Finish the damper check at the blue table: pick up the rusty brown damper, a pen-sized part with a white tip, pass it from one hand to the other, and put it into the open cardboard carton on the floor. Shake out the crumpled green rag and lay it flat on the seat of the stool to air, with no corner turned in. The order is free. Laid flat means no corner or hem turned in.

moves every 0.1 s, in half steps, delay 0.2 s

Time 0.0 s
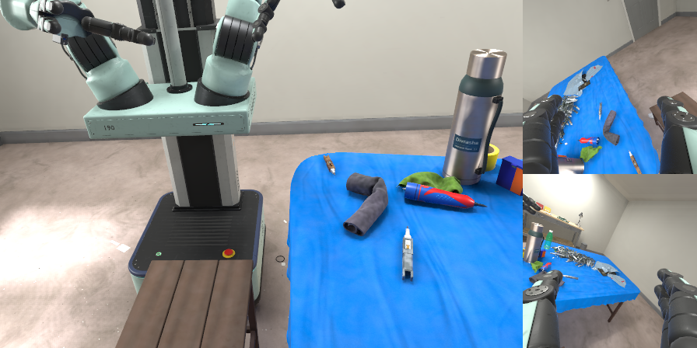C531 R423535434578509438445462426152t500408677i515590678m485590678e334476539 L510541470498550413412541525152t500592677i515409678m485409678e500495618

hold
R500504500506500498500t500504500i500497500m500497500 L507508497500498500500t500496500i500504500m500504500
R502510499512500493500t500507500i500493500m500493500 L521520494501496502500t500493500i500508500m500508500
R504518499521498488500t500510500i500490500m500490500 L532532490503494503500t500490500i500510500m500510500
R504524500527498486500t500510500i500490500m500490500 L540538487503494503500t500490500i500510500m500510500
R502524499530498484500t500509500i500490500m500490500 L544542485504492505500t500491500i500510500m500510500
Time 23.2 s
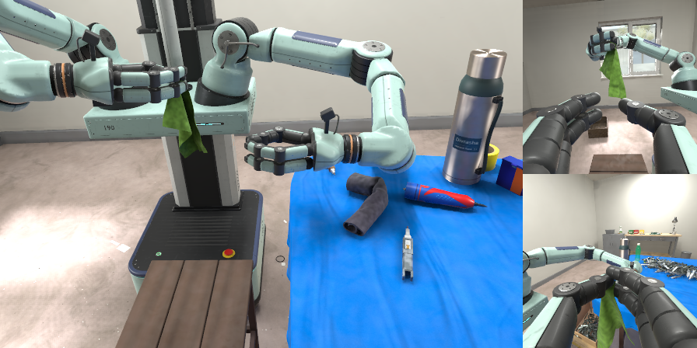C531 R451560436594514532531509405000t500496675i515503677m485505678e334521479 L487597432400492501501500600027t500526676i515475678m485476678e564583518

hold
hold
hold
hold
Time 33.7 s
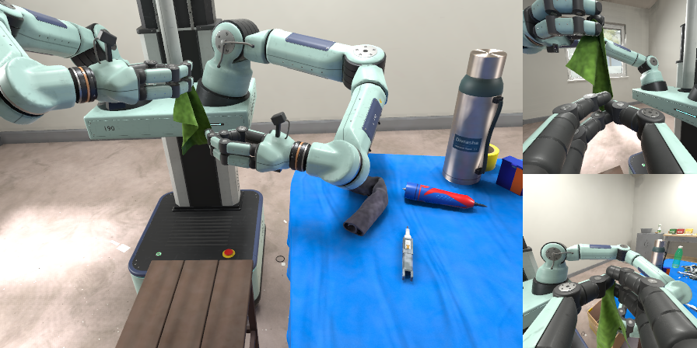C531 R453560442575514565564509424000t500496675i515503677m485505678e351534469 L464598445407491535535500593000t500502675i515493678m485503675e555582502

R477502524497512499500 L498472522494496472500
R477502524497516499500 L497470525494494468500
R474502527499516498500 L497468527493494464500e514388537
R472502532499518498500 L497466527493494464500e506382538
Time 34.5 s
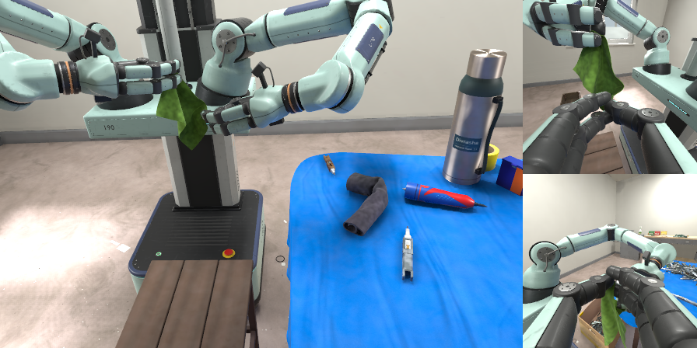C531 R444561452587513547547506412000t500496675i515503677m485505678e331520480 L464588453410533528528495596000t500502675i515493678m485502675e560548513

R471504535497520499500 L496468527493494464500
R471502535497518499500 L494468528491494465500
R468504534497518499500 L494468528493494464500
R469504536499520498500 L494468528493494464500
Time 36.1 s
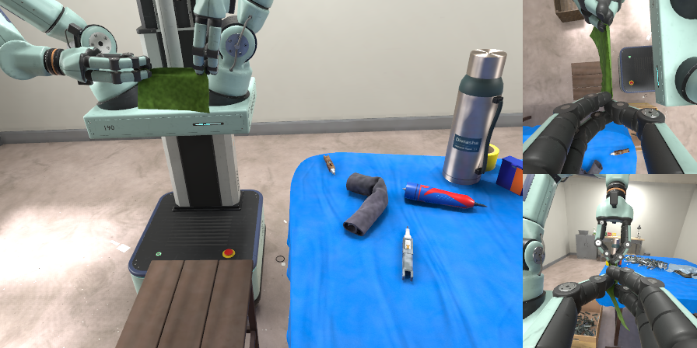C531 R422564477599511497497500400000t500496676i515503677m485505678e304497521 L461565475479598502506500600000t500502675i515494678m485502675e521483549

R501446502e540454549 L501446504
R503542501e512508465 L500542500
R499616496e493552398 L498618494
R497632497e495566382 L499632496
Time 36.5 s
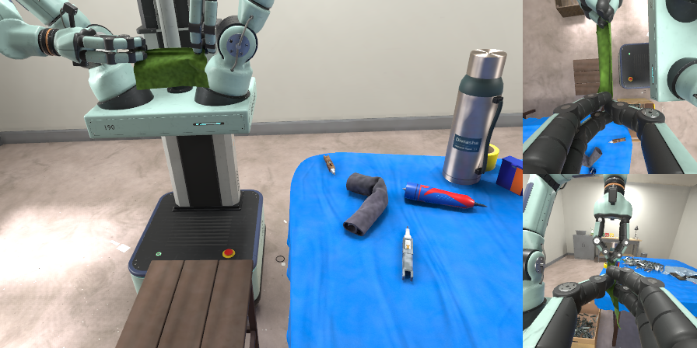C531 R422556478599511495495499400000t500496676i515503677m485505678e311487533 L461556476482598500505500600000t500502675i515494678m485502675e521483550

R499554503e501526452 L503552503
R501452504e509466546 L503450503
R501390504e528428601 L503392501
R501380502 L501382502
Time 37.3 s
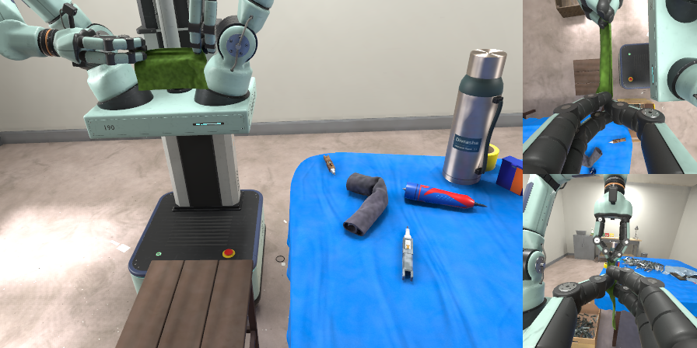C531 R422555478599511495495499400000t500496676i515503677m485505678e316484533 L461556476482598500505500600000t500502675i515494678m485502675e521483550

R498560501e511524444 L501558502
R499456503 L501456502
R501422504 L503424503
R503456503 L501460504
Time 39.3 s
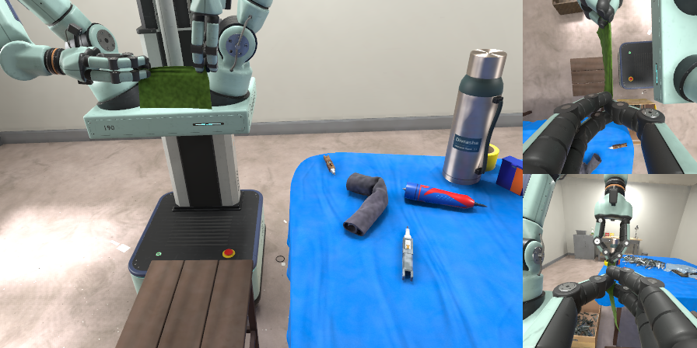C531 R422564478599510495495500400000t500496676i515503677m485505678e319487524 L461565476483598501505500600000t500502675i515494678m485502675e519482549

hold
hold
hold
hold
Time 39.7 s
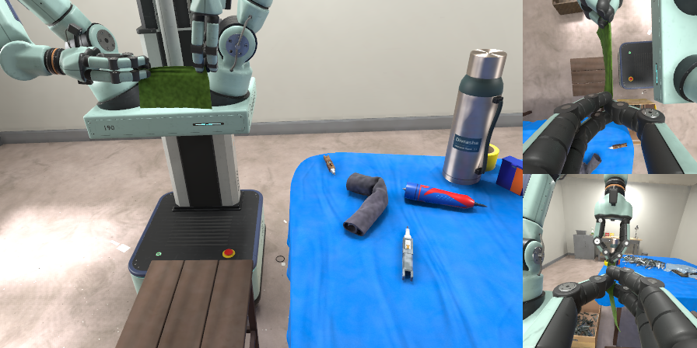C531 R422564478599510495495500400000t500496676i515503677m485505678e319487524 L461565476483598501505500600000t500502675i515494678m485502675e519482549

hold
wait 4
R497528499 L499528498
R497558497 L497558497
R494580496 L494580496
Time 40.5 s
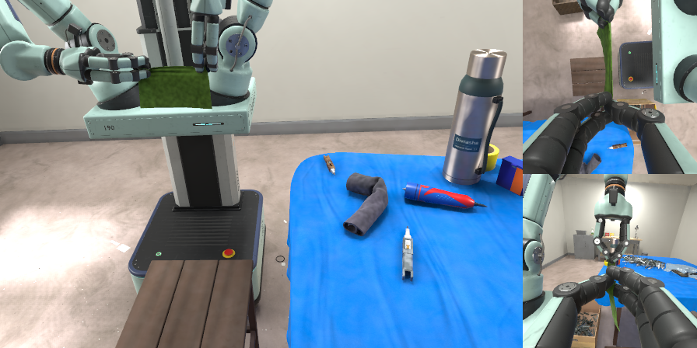C531 R422565478599511495495500400000t500496676i515503677m485505678e319487524 L461565476483598501505500600000t500502675i515495678m485502675e519482549

R492590497 L493590498
R493590498 L495590498
R492584497 L494584496
R492582497 L496582495
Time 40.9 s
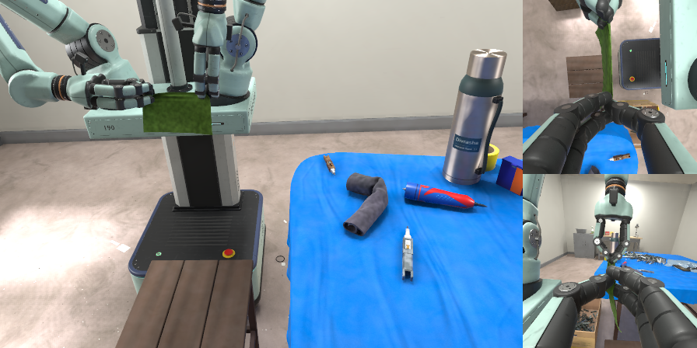C531 R421582477599510495495500400000t500496676i515503677m485505678e315497509 L459583475483598502505499600000t500502675i515495678m485502675e508477547

R495586498 L497586497
R495588498 L497590497
R492590497 L496590495
R492590497 L495590498
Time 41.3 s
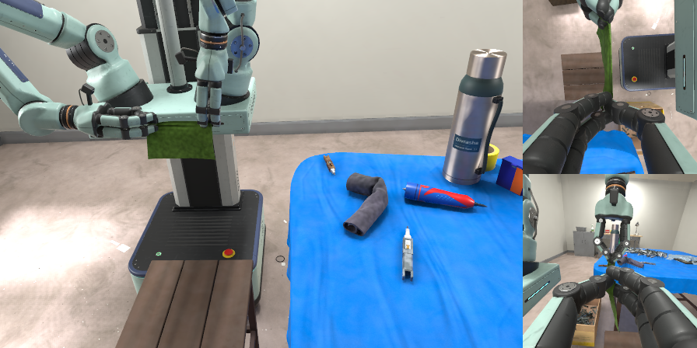C531 R420601477599510495495500400000t500496676i515503677m485505678e311513495 L458601474483599502505499600000t500502675i515495678m485502675e486472539

R494590496 L495592498
R495588498 L497590497
R493588498 L497588497
R493582498 L495582498
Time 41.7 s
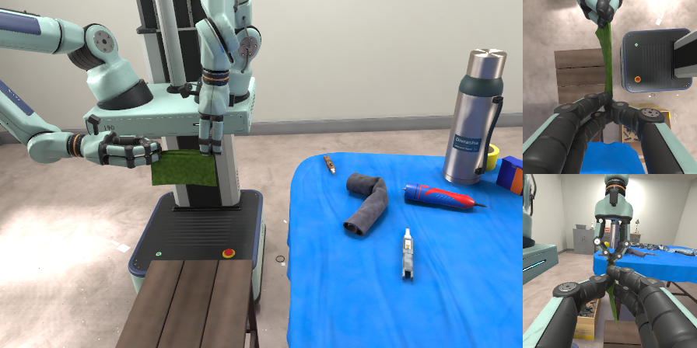C531 R418620476599510495495500400000t500496676i515503677m485505678e308532485 L457620474483599502505499600000t500502675i515495678m485502675e474476522

R495578498 L495578498497500503500
R495574498 L496574500498500505500
R495570498e503562486 L497570499498500505500
R495564498e505558490 L497566497498500507500
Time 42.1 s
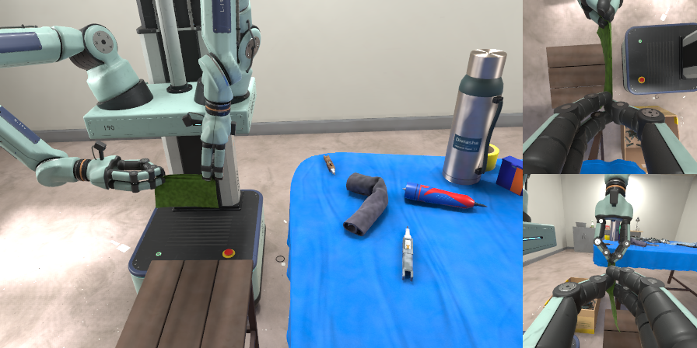C531 R417638475599510495495500400000t500496676i515503677m485505678e306550480 L456638473482598502505499600000t500502675i515495678m485502675e473485504

R495562498e503556492 L497562497499500509500
R495564498e503554492 L497564497499500509500
R496566495 L498566494498498507500e568572442
R496572495 L498572494499498509500
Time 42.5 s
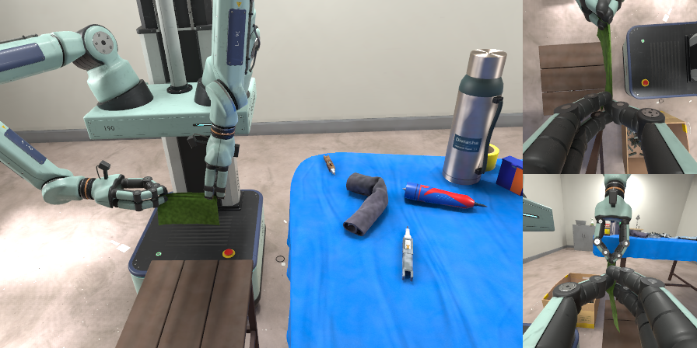C531 R416652475599510495495500400000t500496676i515503677m485505678e306564477 L455652473478597502506500600000t500502675i515495678m485502675e483497490

R496578495 L498578494499500509500
R497584493 L501584491499500509500
R498590490 L500590489500500511500
R499588487e522576502 L501592487500500511500
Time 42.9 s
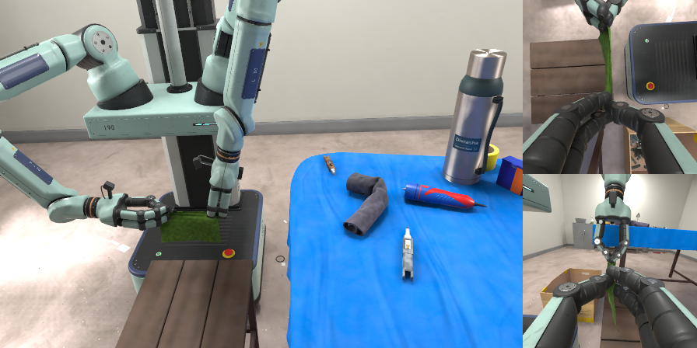C531 R415668474599510495495500400000t500496675i515503677m485505678e308578477 L454668472473596502505500600000t500502675i515494678m485502675e496513478

R500578478e528564500 L500580477499500509500
R497564465e529550497 L498564462498500507500
R497550452e530534495 L498550451
R496540446 L499542447
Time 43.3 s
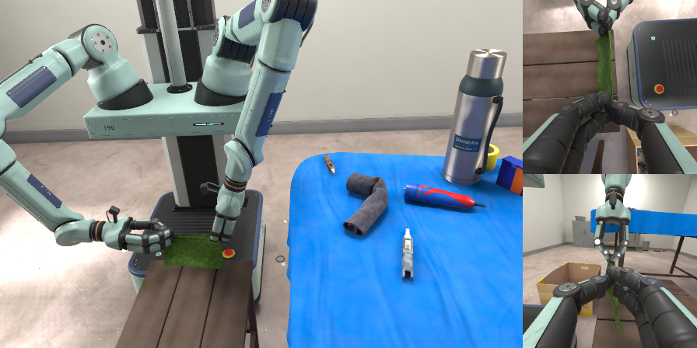C531 R415685470599510495495500400000t500496675i515503677m485505678e313595477 L454686468467594503506499600000t500502675i515494678m485502675e508535470

R496534446 L498534443
R497534448 L498532445
R496534446 L496534446
R496534446 L498534445
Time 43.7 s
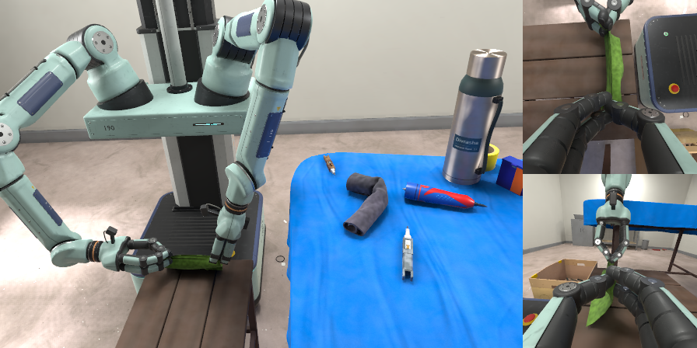C531 R415694459599510496496500400000t500496675i515503677m485505678e319602476 L454695456466594502506500600000t500501675i515494678m485502675e504545465

R497530448 L496530446
R498526449 L498524449
R498520449 L498520451
R498516449 L498516449
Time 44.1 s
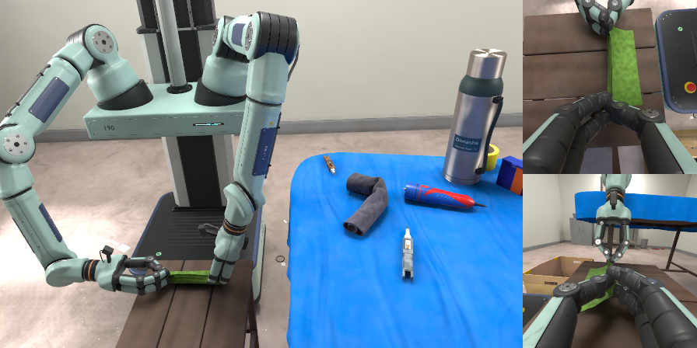C531 R414701447599510496496500400000t500496675i515503677m485505678e326610476 L453702445466594502506499600000t500501675i515494678m485502675e498551462

R497512454 L497512454
R498510460 L497508458
R498506473 L498506473
hold
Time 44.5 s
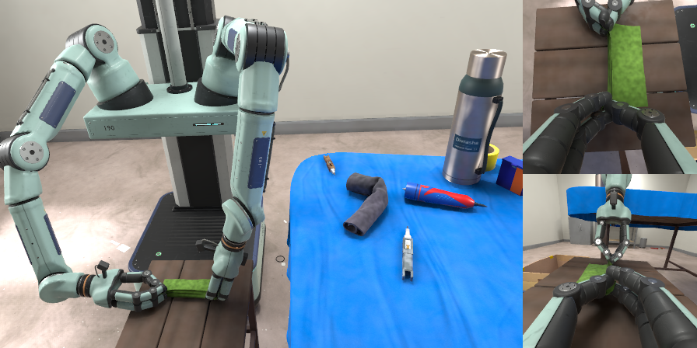C531 R413704437599510496496500400000t500496675i515503677m485505678e332617477 L452705435466594502506500600000t500501675i515494678m485502675e492556459

R499500498
R500500500500502500500
hold
hold
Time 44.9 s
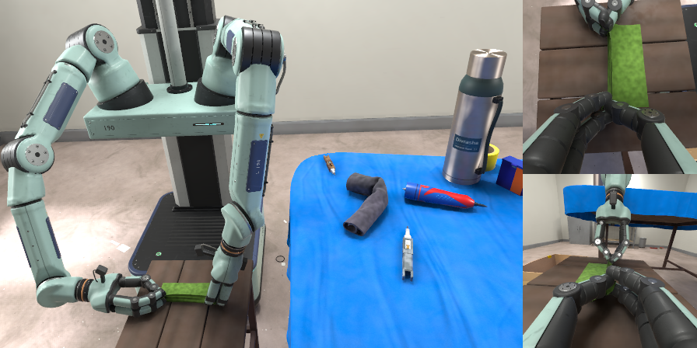C531 R413705434599510495495500400000t500496675i515503677m485505678e335619478 L452706432466594502506500600000t500501675i515495678m485502675e490557459

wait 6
Rt500525485m500478488 Lt500476485i500522488
Rt500516490i500488493m500486492 Lt500485490i500514492m500507495
Rt500497497i500505498m500503497 Lt500505498i500497497m500490500
Rt500482501i500515500m500514499 Lt500518501i500485499m500480502
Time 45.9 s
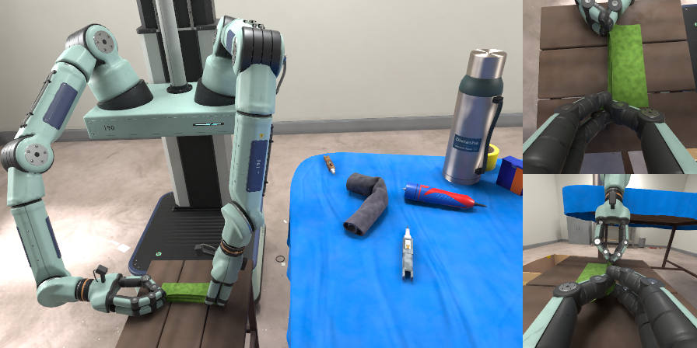C531 R413705434599510495495500400000t500496675i515503677m485505678e334619478 L452706432466594502506500600000t500501675i515495678m485502675e490557459

Rt500478502i500517501m500519500 Lt500521502i500482500m500482503
Rt500479503i500516502m500518501 Lt500527504i500482501m500479505
Rt500492501m500509501 Lt500522505i500491501m500477507
Rt500499500m500502501 Lt500508502i500498501m500487503
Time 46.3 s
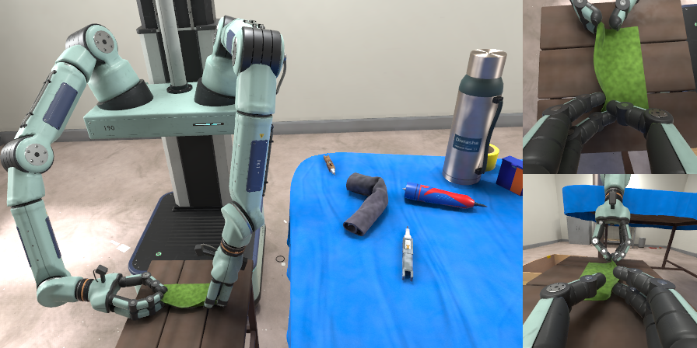C531 R413705434599510495495500400017t500478676i515517677m485519677e334619478 L452706432466594502506500600000t500511673i515481677m485496673e490557459

Rt500502500 Lt500499500
Lt500498500
R499500498 L499500498i500501500
R498498484 L501498485
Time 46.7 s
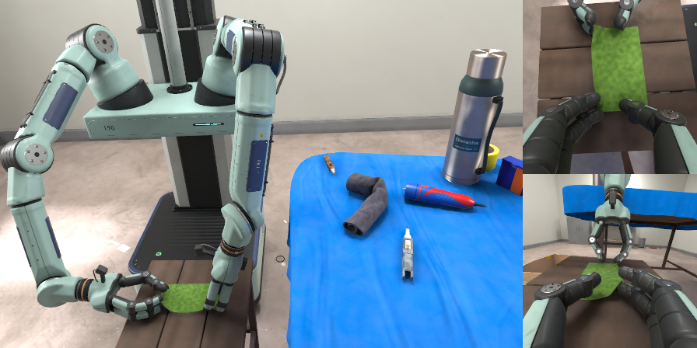C531 R413705434599511495495500400027t500474677i515523678m485524678e334619478 L452706432466594502506500600026t500526676i515476678m485478678e490557459

R499498468 L499498468
R498498462 L498498460
R498498460 L497498458
R498494462 L499490460
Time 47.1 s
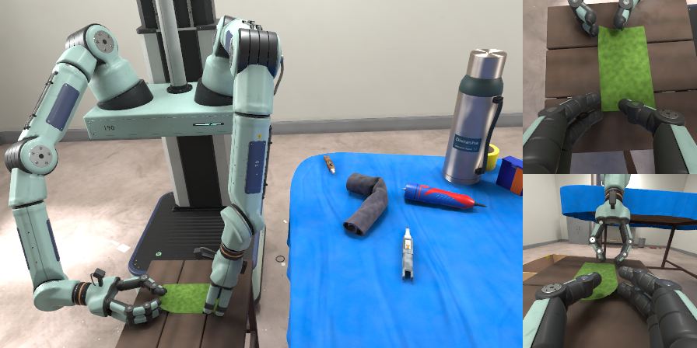C531 R413705430599511495495500400026t500475677i515523678m485524678e336620479 L452705428466594502506500600026t500525676i515476678m485477678e489558459

R496488463 L498482462
R493470471 L502460471
R488452479 L504438481e488448507
R487440488501502502500e466416462 L503426492e491434510
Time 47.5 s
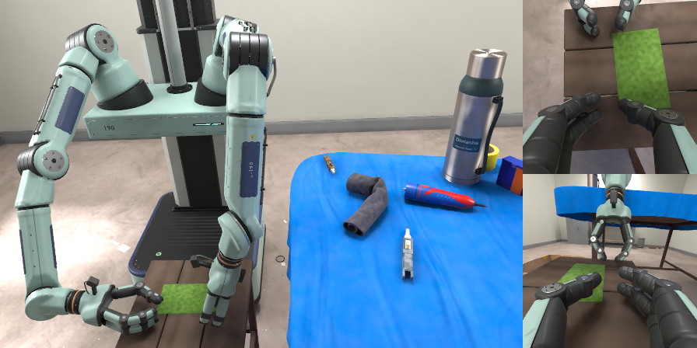C531 R412703422599511495495500400026t500475677i515523678m485524678e342625480 L452703420466594502506500600026t500525676i515476678m485477678e485559458

R489438498501500504500 L503428503
R489436504500500504500 L507432506
R490438508500502506500 L505436509
R492440514502502510500 L505438513
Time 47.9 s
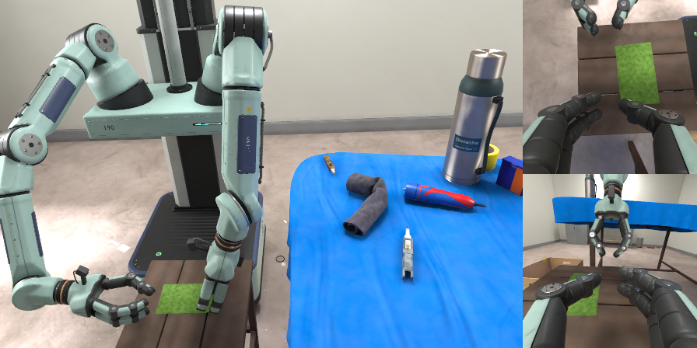C531 R410690420599512494494500400026t500475677i515523678m485524678e336610473 L453687419466594502505500600026t500525676i515476678m485477678e483546460

R496442519501502515500 L504442516
R497440520502502516500 L505440518
R496432523503502518500 L505432519
R496426527503502520500e497368497 L507422523e502462516
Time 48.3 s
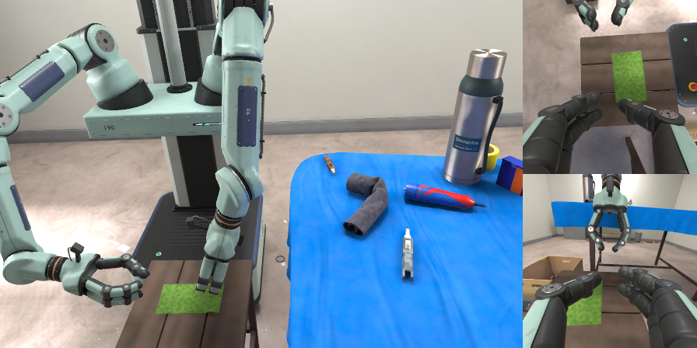C531 R408678423597521491491500400026t500475677i515523678m485524678e328588469 L454674421466594501505500600026t500525676i515476678m485477678e484534464

R497420531504502522500e506360504 L507416525e498428539
R498418533502504523500e511360513 L507412525
R498414533503504525500e516358524 L506410526
R498412533504504526500e524358534 L506408528
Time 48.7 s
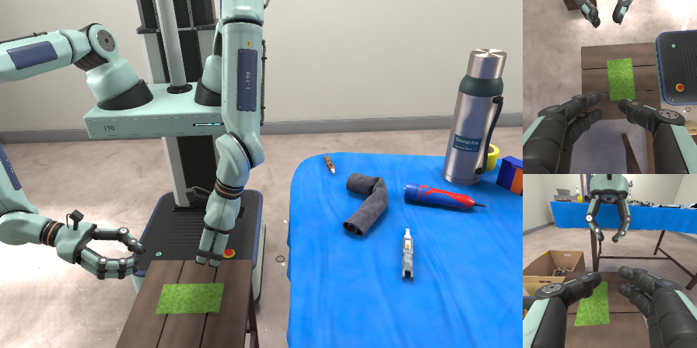C531 R408662429593536489488501401026t500475677i515523678m485524678e326560468 L455658426466594501505500600026t500525676i515476678m485477678e485519471

R500408532504504526500e532358544 L506404528
R498408535503504525500e538362554 L506402528
R498412535505504524500e539372562 L508406527
R500428528504504522500e536398559 L507422523
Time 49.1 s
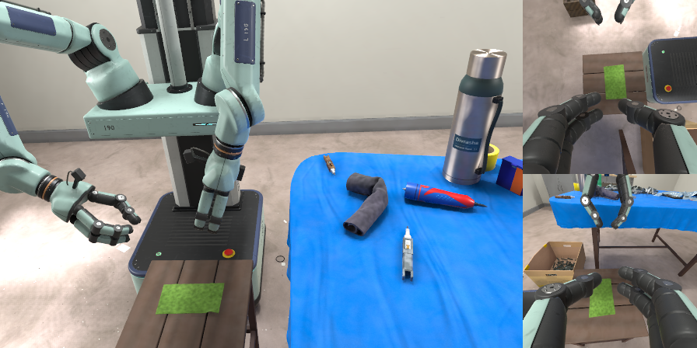C531 R407644436584553486484500401026t500475677i515523678m485524678e330529476 L457637432466594501505501600026t500525676i515476678m485477678e485503483

R501446519502502516500e529428547 L504442516
R501472508 L501470508
R501490502 L501490502
hold
